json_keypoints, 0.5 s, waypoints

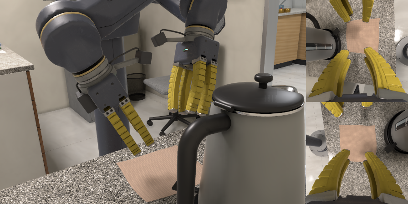R 569 -450 85, 19 40 -90, 86 -51 -4, 40. L 611 -335 114, 10 -46 -88, -92 29 -26, 40. Camera 939 -844 351, -60 73 -33, 78 62 -5
{"right": {"points": [545.3, -497.8, 193.1, 542.5, -434.8, 86.6, 594.6, -465.5, 84.2]}, "left": {"points": [598.2, -279.8, 220.1, 582.8, -326.3, 106.5, 638.3, -344.0, 122.3]}}

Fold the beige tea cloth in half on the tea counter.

{"right": {"points": [556.6, -487.9, 176.0, 548.7, -431.2, 66.4, 603.4, -455.2, 66.3]}, "left": {"points": [592.8, -301.6, 180.5, 581.2, -350.6, 67.6, 632.7, -373.2, 88.0]}}
